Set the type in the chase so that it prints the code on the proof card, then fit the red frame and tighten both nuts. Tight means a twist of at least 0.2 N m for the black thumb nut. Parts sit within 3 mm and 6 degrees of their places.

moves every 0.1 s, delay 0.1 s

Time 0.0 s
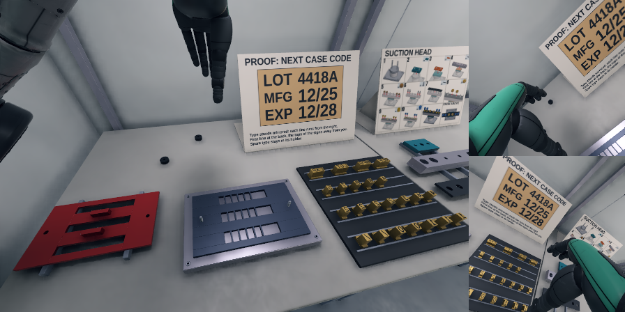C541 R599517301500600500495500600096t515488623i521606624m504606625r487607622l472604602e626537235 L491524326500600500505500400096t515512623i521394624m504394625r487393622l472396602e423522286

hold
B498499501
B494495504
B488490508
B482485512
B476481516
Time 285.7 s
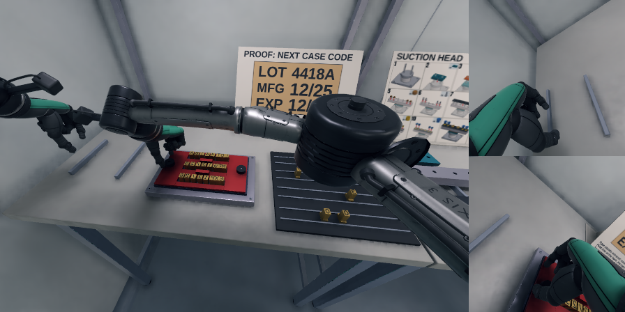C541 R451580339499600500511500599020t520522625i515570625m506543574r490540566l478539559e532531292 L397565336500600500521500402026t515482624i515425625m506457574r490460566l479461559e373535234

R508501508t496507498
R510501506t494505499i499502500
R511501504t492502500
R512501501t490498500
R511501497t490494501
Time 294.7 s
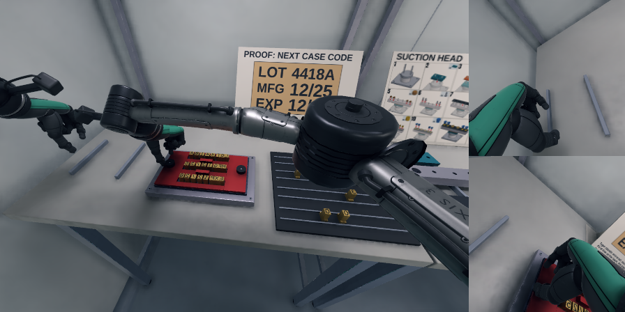C541 R451580340499600500511500599016t519525625i515569625m506543574r490540566l478539559e532531292 L397565336500600500521500402026t515482624i515425625m506457574r490460566l479461559e373535234

R508501505t494504499
R509501503t493501500
R508501501t492497500i499502500e507497502
R508501499t492494501
R507501497t493491501i500500501
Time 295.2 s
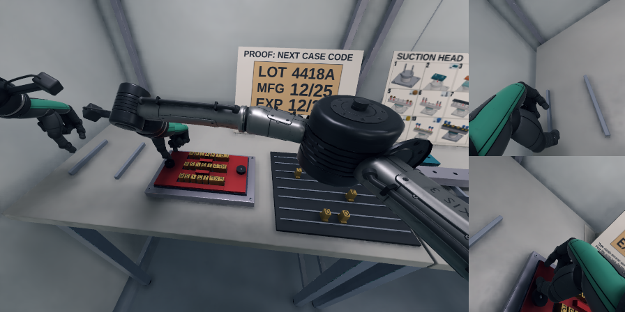C542 R454580341499600500511500599010t517533623i515572625m506543574r490540566l478539559e535530292 L397565336500600500521500402026t515482624i515425625m506457574r490460566l479461559e372535233

R507501496t493489501i500499500
R506501494t494487502i500498500
R505501493t496485502
R503501492t498485502i500499500
R502501492t501485502
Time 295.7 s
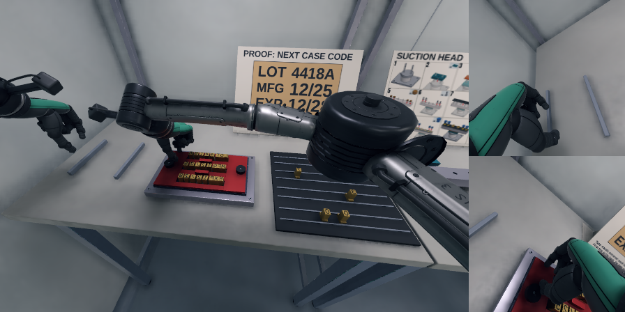C542 R457580340499600500512500599014t509528623i515571626m506543574r490540566l478539559e538530293 L397565336500600500521500402026t515482624i515425625m506457574r490460566l479461559e372535233

R501501491t503487502
R499501492t505490501
R498501492t506495501
R497501493t507499500
R496501494t505503500
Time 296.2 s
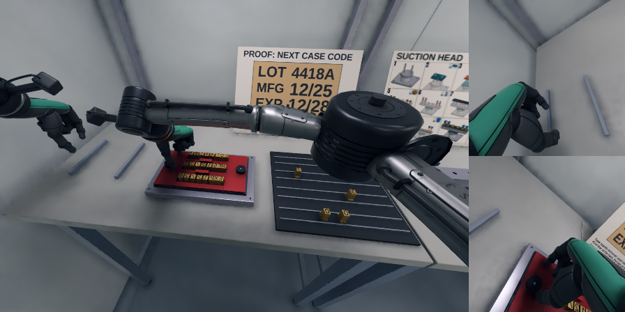C541 R457580337499600500511500599029t513513625i515572626m506543574r490540566l478539559e539530294 L397565336500600500521500402026t515482624i515425625m506457574r490460566l479461559e372535233

R495501495t504505500
R494501495t504506500i501498500
R494501496t504507500
R494501498t503507499
R494501499t502507499
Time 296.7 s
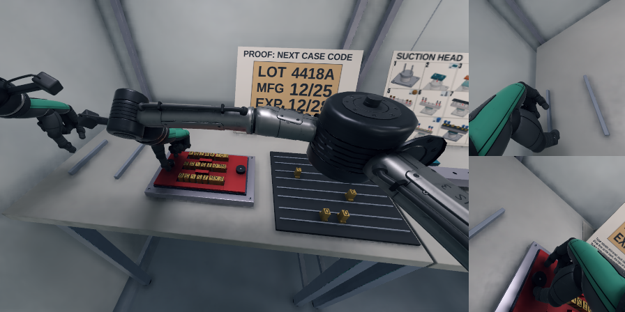C541 R455580335500600500511500599024t516518625i515571626m506543574r490540566l478539559e537530293 L397565336500600500521500402026t515482624i515425625m506457574r490460566l479461559e372535234

R494501501t501507499i500499499
R494502502t501507499
R495501504t501507499
R496501505t502508499i499501500
R497501507
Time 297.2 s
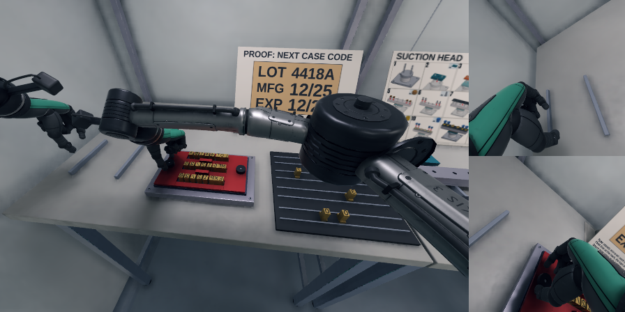C541 R452580335500600500511501599022t515520624i516569625m506543574r490540566l478539559e534531293 L397565336500600500521500402026t515482624i515425625m506457574r490460566l479461559e372535234

R498501508t502509499
R499501508i500501501
R501501508t500510499
R503501508
R504501508t497508499
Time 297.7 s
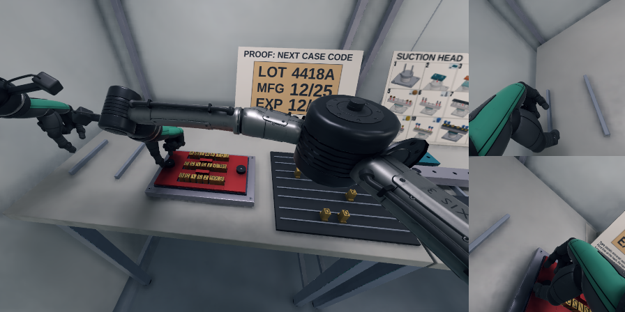C541 R451580338499600500511500599017t519524625i515569625m506543574r490540566l478539559e532531292 L397565336500600500521500402026t515482624i515425625m506457574r490460566l479461559e373535234

R506502507i500503501
R507502506t495504499
R508502505t493501499
R499501499t492499499i499503500
Rt491496500i499503500
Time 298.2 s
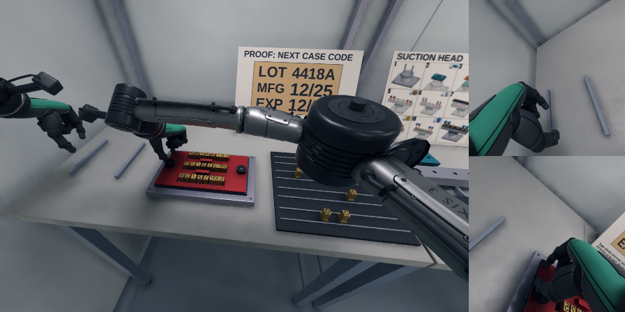C541 R453580341499600500511500599011t520531623i516570626m506543574r490540566l478539559e533531292 L397565336500600500521500402026t515482624i515425625m506457574r490460566l479461559e373535233

Rt492493501
R501501498t494490502
Rt494488502
Rt494486502
Rt494484501i500500499
R500498497t494483502i500499500
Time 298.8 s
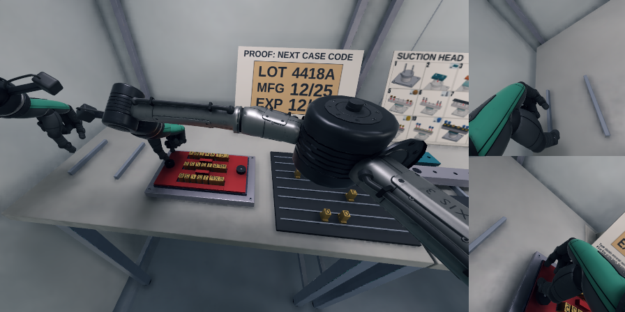C542 R452580340499600500512500599011t516531623i515572626m506543574r490540566l478539559e532531291 L397565336500600500521500402026t515482624i515425625m506457574r490460566l479461559e373535233

R500494496500496500500t493481502
R501491493500488500500t493481502i500499500
R504491485500482500500t493481501
R508493474500480500500t490483500
R510498472500472500500t489487499e536499507
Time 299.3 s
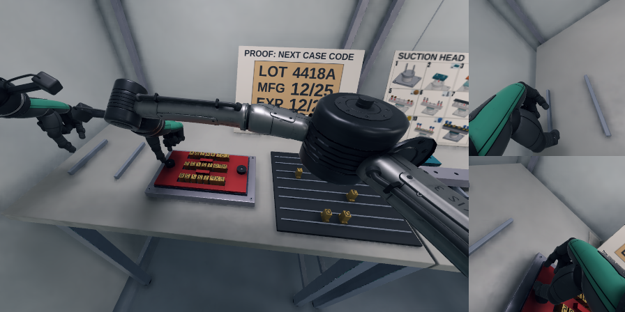C541 R452577335499600500491500600029t512513625i515571625m506543574r490540566l478539559e540530294 L397565336500600500521500402026t515482624i515425625m506457574r490460566l479461559e373535233

R506500483499458500500t499502500e541502505
R502501495499448499500t505510500e538507503
R500501501500444500500t506512500e531512501
R500501500500444501500e519510501
R500498501500447501500t502504500
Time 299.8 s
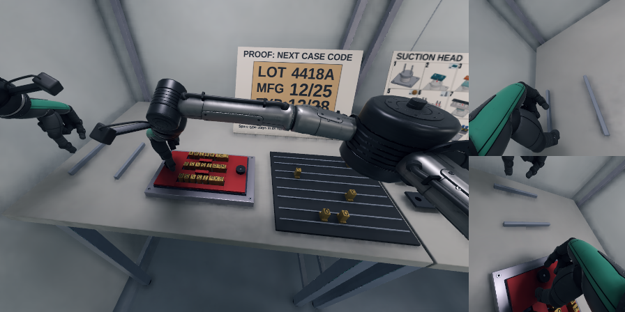C541 R453578331501600500425501566022t514520624i515571625m506543574r490540566l478539559e555533295 L397565336500600500521500402026t515482624i515425625m506457574r490460566l479461559e372535233

R500498500500449501500
R500498501500448501500
R500499500499448501500
R499503500499457501500e466503496
R499508499500469501500e472496497
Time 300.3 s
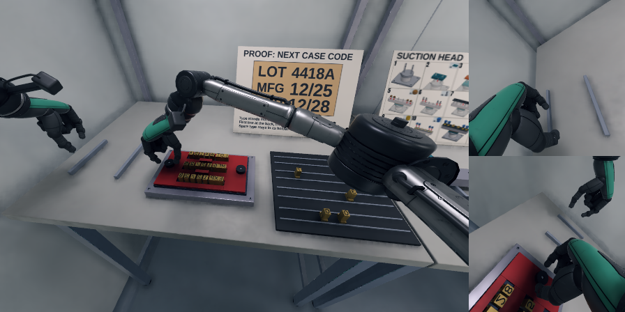C542 R453577331500600499402500482020t515522624i515571625m506543574r490540566l478539559e545539294 L397565335500600500521500402026t515482624i515425625m506457574r490460566l479461559e372535233

R500508500501477501500e477491497
R501507500500480500500e475490495
R500503500500486500500e481491495
hold
R500502500t499501500
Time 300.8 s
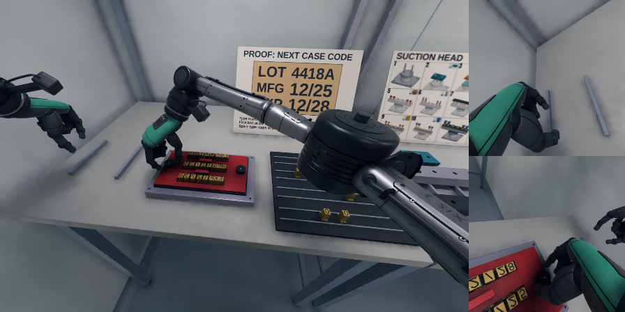C541 R453580331499600499414499449020t516522625i515571625m506543574r490540566l478539559e535535293 L397565336500600500521500402026t515482624i515425625m506457574r490460566l479461559e372535234

hold
Rt499502500i500499500
R501502502t499505500i500495500
R502502505t499505500
R501502505t499505500i500495500
Rt499500500i500495500
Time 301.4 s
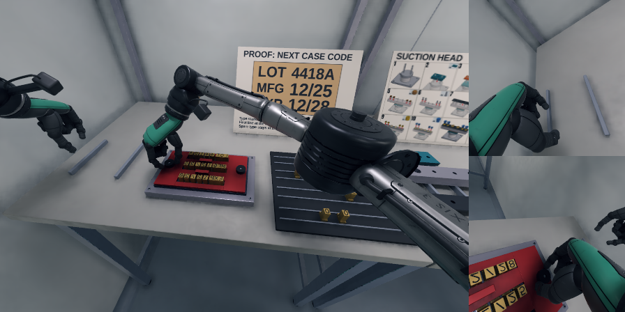C541 R454580332499600499414499449013t517527625i515566625m506543574r490540566l478539559e534535292 L397565336500600500521500402026t515482624i515425625m506457574r490460566l479461559e372535234

R500502502501509500500i500495500
R500502501501521500500i500495500
R501501501500530500500t499510498i501493498m500500499
R501502501500534500500t502524493i503482493m500500497r500500497l501500498e538494505
R501502501500535500500t504535486i505471486
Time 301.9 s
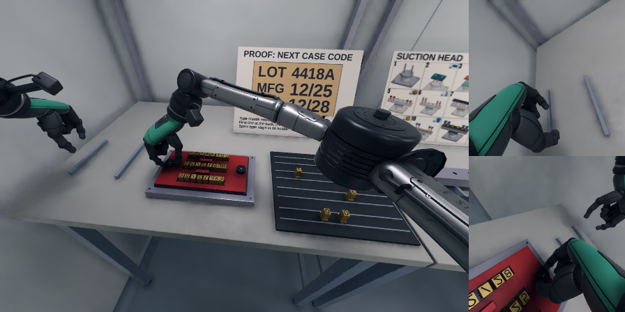C541 R453580333500600500401500483010t515527624i516562625m507543573r490540565l479539559e546535295 L397565336500600500521500402026t515482624i515425625m506457574r490460566l479461559e372535233

R501501500500534500500t505535485i506470485m500500497r500500497l501500497
R500501500500534501500t505535485i505469485m500500497r500500497
R500501501500534501500t507535485m500500497r500500497l501500498e512475499
R500502501500534500500m500500497r500500497l500500498
R500502500500534500500
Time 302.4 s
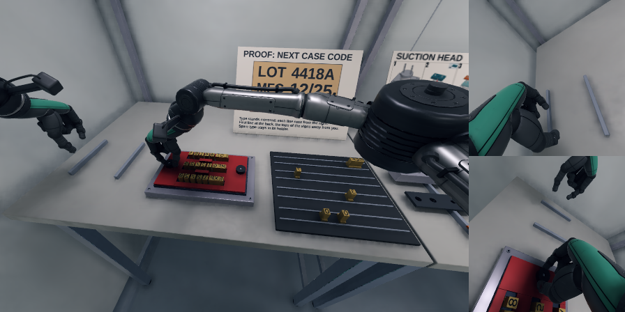C541 R453580333499600500409500541009t515529624i516562625m507544568r490540561l479539555e555524295 L397565336500600500521500402026t515482624i515425625m506457574r490460566l479461559e372535234

R500502499500533500500m500500497r500500497l500500498
R500502500500533500500
R500502500500534499500t508535485m500500497r500501498l500501498e481482496
R500502500500534499500
R500502500500534499500
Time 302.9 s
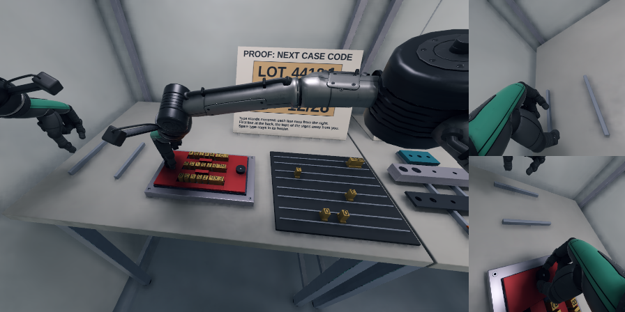C542 R454580333499600500447500585009t515528624i516562625m507544564r491541558l479540552e549514293 L397565335500600500521500402026t515482624i515425625m506457574r490460566l479461559e372535234

R499502500500534499500m500501498r499501499l500501499
R499502500500533499500e474507498
R499501501500533499500e476520500
R499501501500534500500t504534485i505469484r500501499l500501499e475530501
R499501501500534500500e473533499
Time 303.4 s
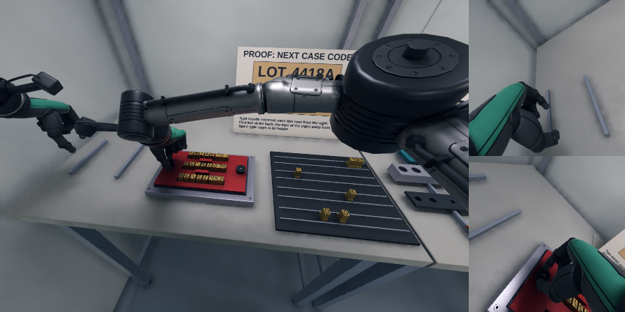C541 R454581333499600500503500600007t515530624i517559624m507544562r490542557l478541551e537520292 L397565336500600500521500402026t515482624i515425625m506457574r490460566l479461560e372535234

R500501501500534499500e470531495
R501501501499534499500
R501501500500526499500
R500501499500513499500
Rt510534485i505472485r499501500l501500500
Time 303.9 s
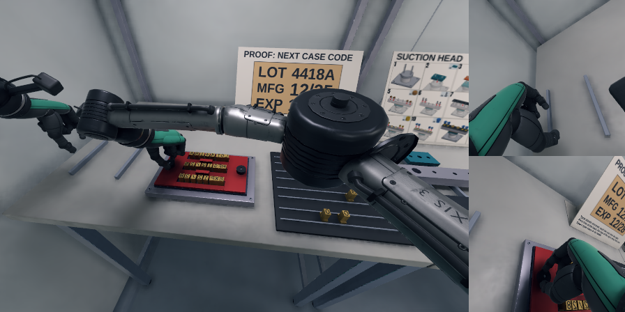C541 R454581333500600500548500588005t509531623i517557624m507545563r490542556l477542551e525528289 L397565336500600500521500402026t515482624i515425625m506457574r490460566l479461560e373535233

hold
Rt509533487i504473486
Rt506516495i502487495m500500502r500499501l501499501
Rt502499500i500501500r501499502l500499502
Rt502498500i499502500
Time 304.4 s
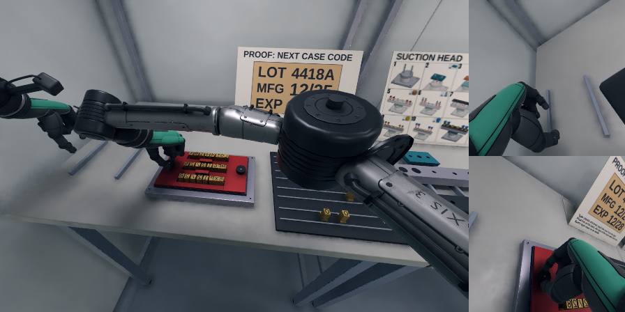C541 R454581333500600500548500588007t508530623i517559624m507545564r490542558l477541552e525528289 L397565336500600500521500402026t515482624i515425625m506457574r490460566l479461560e372535234

Rt502497501i499502500
R501501501t503500500i499501500
Rt503499500i499503500
Rt503496500i499507500m499499504r499499503l501499503
Rt504497500m499499505r499499505l501499504
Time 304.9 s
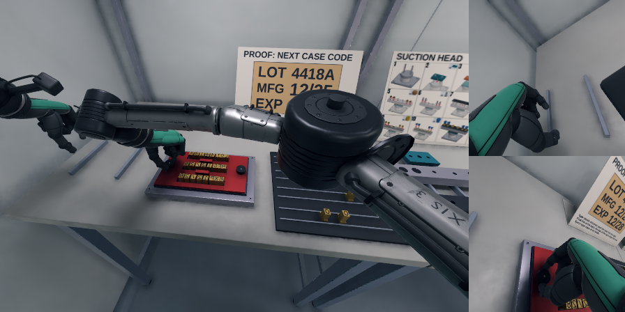C541 R454581333500600500548500588014t510525624i516564625m507544566r491542559l477541553e525528289 L397565336500600500521500402026t515482624i515425625m506457574r490460566l479461560e372535233

Rt504498501i499506501m499500506r499499505l501499504
Ri499504501m500500505r500499504l501499504
R499501500m500500504r500500503
R498502499t501500500r500500502
R498502499500487501500t501500500m500500502l501500501
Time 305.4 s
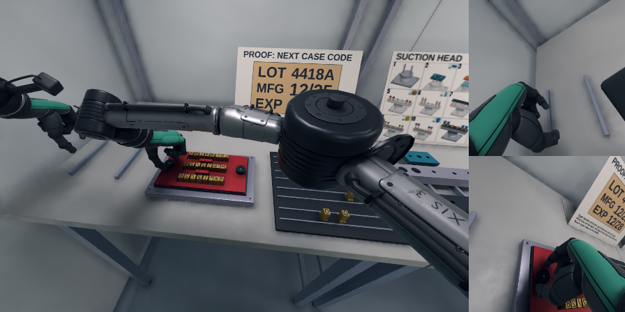C541 R454580333500600500548500588020t514523624i515571626m506544573r490540565l478539559e525528289 L397565336500600500521500402026t515482624i515425625m506457574r490460566l479461560e372535234

R499502499500467501500
R500502500499452500500e548508515
R501502500499447500500
R500502500500447500500
R499502500500447501500
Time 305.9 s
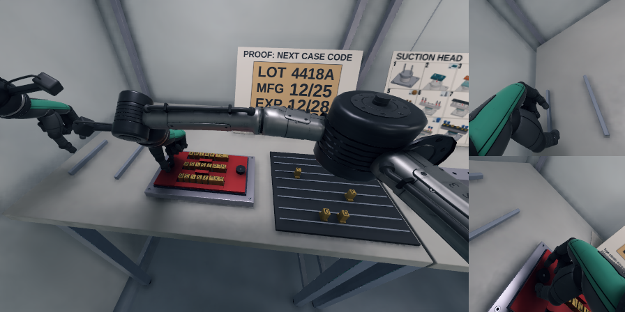C541 R454580333500600500476500597020t516523624i516571626m507543574r490540566l478539560e545531295 L397565336500600500521500402026t515482624i515424625m506457574r490460566l479461560e372535233

R500502500500447501500e534510503
R501502500500446501500
R500502500500447501500
R501502501500449501500
R501502501500450501500
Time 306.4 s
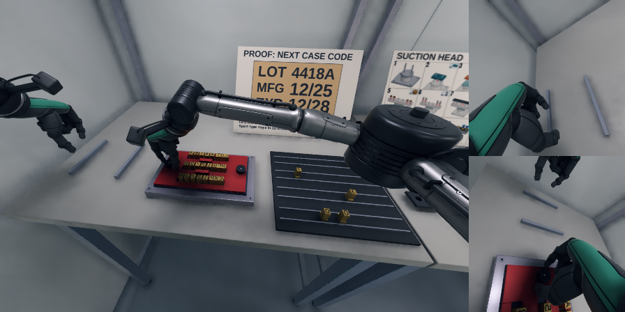C541 R454580333500600500408500539020t516523624i515571626m507544574r490540566l478539560e555537295 L397565336500600500521500402026t515482624i515425625m506457574r490460566l479461560e372535233

R500502501500449501500e479511498
R500502500500449501500
R500502500500451501500e456497495
R500502500499457501500e451488493
R499502500500474501500
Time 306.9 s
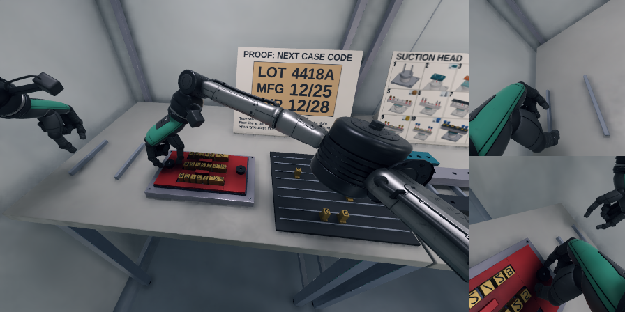C541 R454581333500600500409500458020t516523624i515571626m507544574r490540566l478539560e538537293 L397565336500600500521500402026t515482624i515425625m506457574r490460566l479461560e372535234

R500502501500490501500
R501502501500498500500
hold
hold
Rt500503500i500496500
R499502499t500505500i500495500
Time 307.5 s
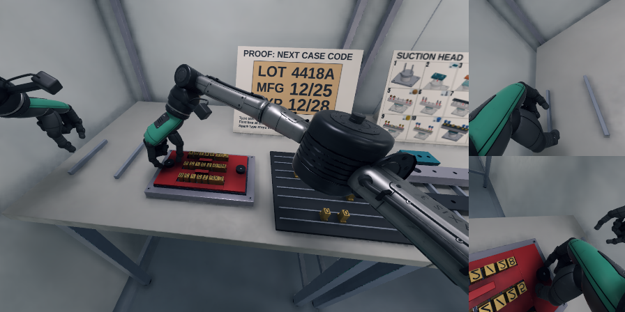C541 R454580333500600500414500450019t515523624i515571626m507544574r490540566l478539560e534536292 L397565336500600500521500402026t515482624i515425625m506457574r490460566l479461560e372535233

R500502498t500505500i500494500e503498501
Rt500505500i500493500
R501502499500503500500t500504500i499498499
R501502499499514500500t500504500i500499499
R501502499499526500500t500505500
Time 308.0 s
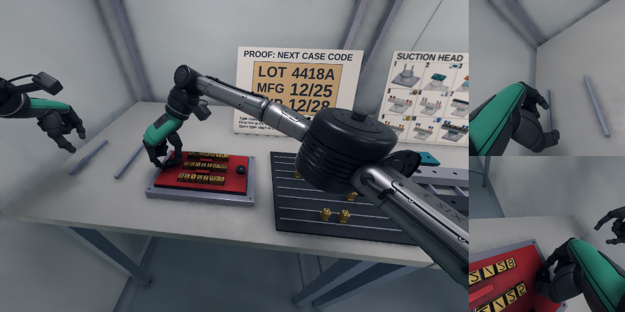C541 R454580332500600500410500456013t515528625i515567626m507544575r490540566l478539560e538535293 L397565336500600500521500402026t515482624i515425625m506457574r490460566l479461560e373535233

R501502499499532501500
R500502499500534501500t501505500e535492504
R499502499500534501500t501506500
R499502499500533501500
R499502499499533501500t502502500e514478500
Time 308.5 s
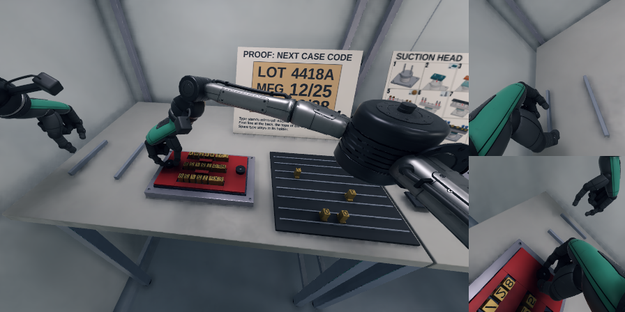C541 R454581333500600500400500507009t513532625i515567625m507544575r490540566l479539560e553531295 L397565336500600500521500402026t515482624i515425625m506457574r490460566l479461560e372535234

R499502500499534501500t504515495i501486496m500500498r500500499l500500499
R498502499500534500500t507527489i504474491m500500497r500500497l501500497
R498501498500534500500t509535483i506468486m500500497
R498501499500534501500t511534484m500500497r500500497l501501497
R498501499500534500500t514534484m500500497r500500497l501500497
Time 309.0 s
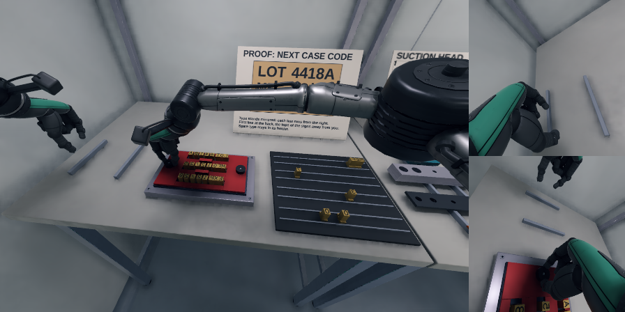C542 R454580333500600499421500561004t506535623i516563625m507544572r490540563l479539557e554519294 L397565336500600500521500402026t515482624i515425625m506457574r490460566l479461560e372535233

R499500499500534500500m500500497e480484496
R499500498500534500500t519533485m500500497r500500497l500500498
R499500498500534499500
R498500498500534499500t520533484m500500497r500501497l500500498
R497500498500534499500e472507497
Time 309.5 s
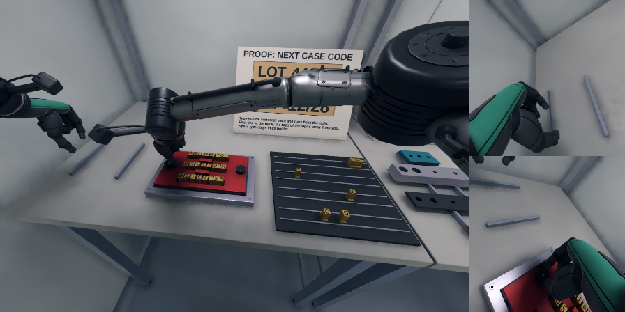C541 R454581333499600500468500595002t503536622i516562624m507544567r490540559l479540554e544514292 L397565336500600500521500402026t515482624i515425625m506457574r490460566l479461560e372535233

R499500499500500500500t514531486i505472487m500500497r500501498l500501498e500500500
R496499497t511520490i505476488
Rt507512494m500501498r500501499
Rl500501499
Rt508513494i504477488r499501499
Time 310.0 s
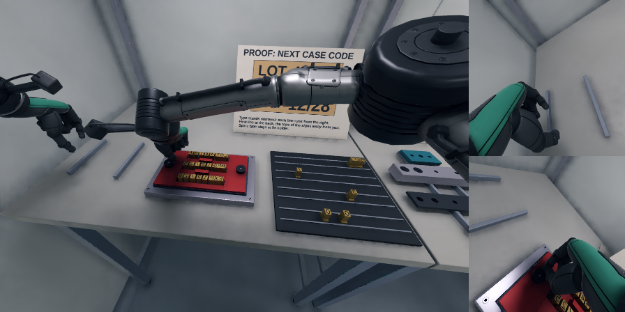C542 R456581334500600500475500597000t510555616i517554622m507545564r490541557l478541551e544513291 L397565335500600500521500402026t515482624i515425625m506457574r490460566l479461560e372535233

Rr499501499
hold
R496496494t508508496i503480490m500499500r500501501l500500501
R495492494t506491504i500495498m500498504r500499502l501498502
R495489493500494500500t503473507i498511502m500498508r500498506l501498504
R495487493500486501500t502470507i498516502m500499506r500498508l501498507
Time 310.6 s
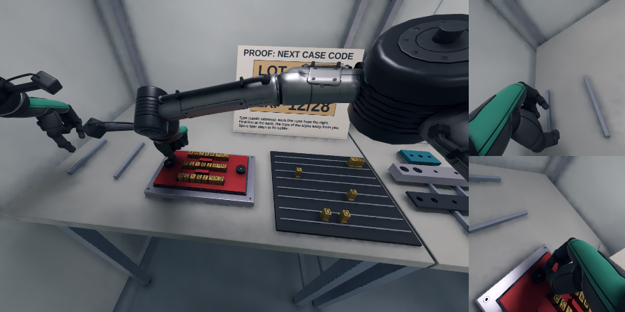C542 R455579334500600500473500596000t509550618i517558624m507544568r490541559l479540553e544513291 L397565335500600500521500402026t515482624i515425625m506457574r490460566l479461560e372535233

R495491492500481501500t503471506i498515501m500500502r500499507
R493497491500479500500t507477504i499508501m500500502
R494499494500474500500t505492501i500502500r500500502l500500502e513505502
R497500497500467500500t503499500e517509503
R501499500500462501500t500503500i500499500m499500502
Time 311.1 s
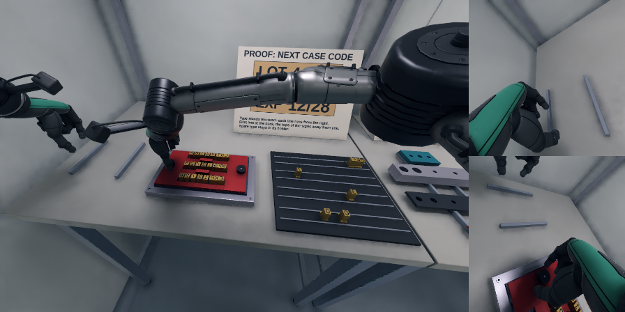C541 R453577331501600500435500576023t515520625i515572625m507544572r490540566l479539559e551515293 L397565336500600500521500402026t515482624i515425625m506457574r490460566l479461560e373535233

R501500500500460501500
R501498501500459501500m500500502
R500499501500459500500m500500501
R500502501500464500500
R500506500500472501500
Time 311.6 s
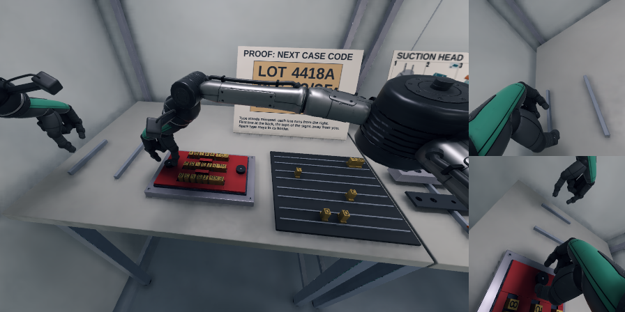C542 R453577331500600500402500517021t515522625i515572625m506544574r490540566l479539560e554528295 L397565336500600500521500402026t515482624i515425625m506457574r490460566l479461560e372535233

R501508499500477501500
R501507499500479500500e487511499
R500505499500484500500e488505499
Re494502500
hold
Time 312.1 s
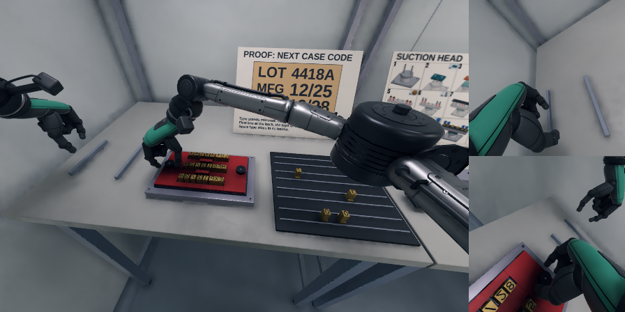C541 R453580331499600500401499487021t515522625i515572625m506544574r490540566l479539560e549534295 L397565336500600500521500402026t515482624i515425625m506457574r490460566l479461560e372535233

hold
hold
Rt500501499
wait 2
R501500500
hold
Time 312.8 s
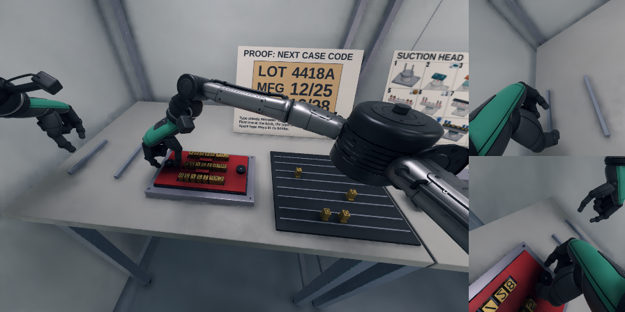C542 R453580331499600500401499487020t515523624i515572625m506544574r490540566l479539560e549534295 L397565335500600500521500402026t515482624i515425625m506457574r490460566l479461560e372535233

Rt500499501
hold
R500499501
R502497504
R504496506
R503499504
R501503502
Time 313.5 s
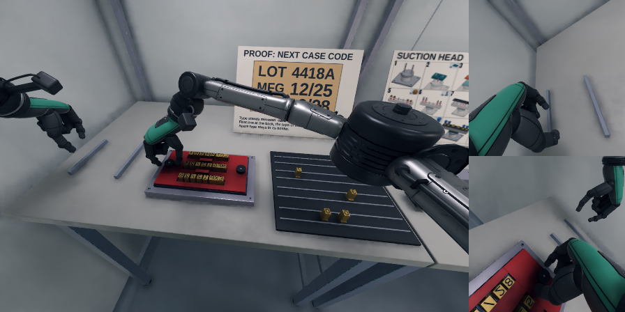C542 R454579332499600500401499487021t515522625i515572625m506544574r490540566l479539560e549534295 L397565335500600500521500402026t515482624i515425625m506457574r490460566l479461560e372535233

R500503500
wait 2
Rt500502500
Rt500507500i500495500
R499500499
Rt500506500i500495500
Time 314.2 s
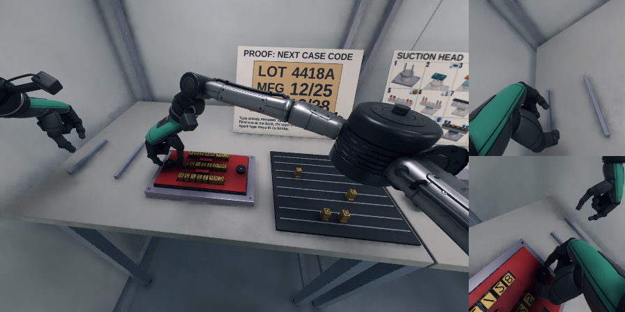C542 R454580333500600500401499487016t515525625i515569626m506544574r490540566l479539560e549534295 L397565336500600500521500402026t515482624i515425625m506457574r490460566l479461560e372535233

Rt500506500i500495500
R500501499500505500500t500501499i500495500
R499501499500514500500t500504499i500498499
R499501500500520500500t502517495i502485495m500500498r500500498l500501498
R500500499500522500500t505530489i505474489m500500497r500500497l501500497
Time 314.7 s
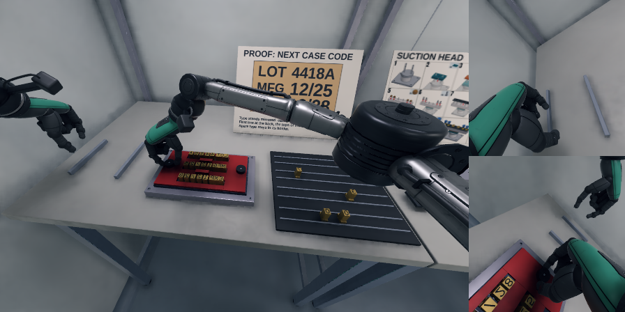C542 R454580332500600500400500499013t513527625i515565625m506544574r490540566l479539560e552532295 L397565335500600500521500402026t515482624i515425625m506457574r490460566l479461560e372535233

R500500499500522500500t507537484i506468486m500500497l501501497e511484499
R499499499500522501500i504468485m500500497r500500497l501501497
R499499498500522500500t507534485m500500497r500500497
R500499500500522500500t510534485i504470486m500500497l500500498
R500499501500523500500t513534485m500500497r500500497l500500498
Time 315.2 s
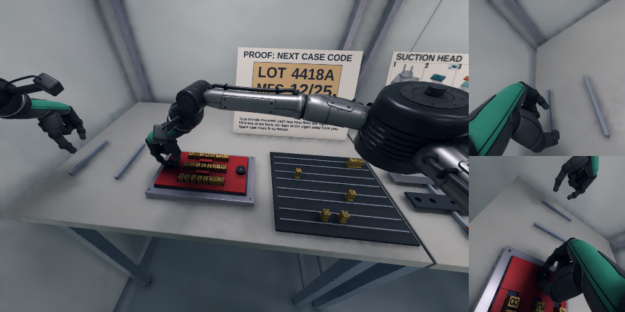C541 R454581332500600500407500537008t508530624i516563625m506544569r490540561l479540555e555525295 L397566336500600500521500402026t515482624i515425625m506457574r490460566l479461560e372535234

R500500501500523500500e497479497
R500499500500523500500t515534485m500500497r500501497l500501498
R500499500500522500500
R500499501500522500500t516534485m500500497r500501498l500501498
R501499501500523500500
